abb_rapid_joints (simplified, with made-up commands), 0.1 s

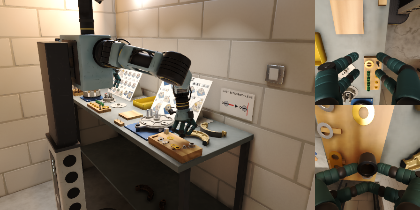R joints 74 77 -105 122 61 -73 44, 361 -341 75, 4 -17 -98, 99 16 1, 24, tips 19 -20 109, 19 20 109, -19 6 108, -19 -6 108. L joints 82 99 -89 140 -95 84 -137, 303 334 200, 0 0 -100, -100 -3 0, 32, tips 19 24 131, 19 -24 131, -19 -24 131, -19 23 131. Torso joints 814. Base. Camera -319 -1090 527, 55 79 -29, 82 -57 0
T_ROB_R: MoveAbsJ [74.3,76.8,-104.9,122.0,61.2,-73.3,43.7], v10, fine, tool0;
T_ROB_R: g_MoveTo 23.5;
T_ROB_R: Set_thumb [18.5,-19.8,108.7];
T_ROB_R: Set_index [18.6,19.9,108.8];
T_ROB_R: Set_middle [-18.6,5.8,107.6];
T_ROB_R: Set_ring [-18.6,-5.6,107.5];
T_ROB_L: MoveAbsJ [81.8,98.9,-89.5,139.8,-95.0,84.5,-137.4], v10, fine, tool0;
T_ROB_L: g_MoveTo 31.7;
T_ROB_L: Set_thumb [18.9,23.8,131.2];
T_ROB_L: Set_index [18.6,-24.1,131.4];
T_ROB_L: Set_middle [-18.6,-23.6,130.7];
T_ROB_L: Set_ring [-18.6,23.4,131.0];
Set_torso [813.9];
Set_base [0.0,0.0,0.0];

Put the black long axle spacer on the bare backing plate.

T_ROB_R: MoveAbsJ [78.3,72.3,-103.6,124.9,64.9,-79.5,49.1], v200, fine, tool0;
T_ROB_R: g_MoveTo 8.5;
T_ROB_R: Set_thumb [18.5,-15.4,106.1];
T_ROB_R: Set_index [18.6,12.6,104.6];
T_ROB_R: Set_middle [-18.6,1.0,103.6];
T_ROB_R: Set_ring [-18.6,-0.1,103.9];
T_ROB_L: MoveAbsJ [81.8,98.8,-89.5,139.7,-95.0,84.4,-137.4], v10, fine, tool0;
T_ROB_L: Set_thumb [18.4,24.4,131.1];
T_ROB_L: Set_index [18.6,-24.0,131.4];
T_ROB_L: Set_middle [-18.6,-24.2,130.8];
T_ROB_L: Set_ring [-18.6,23.9,131.1];
Set_base [0.2,0.0,0.0];
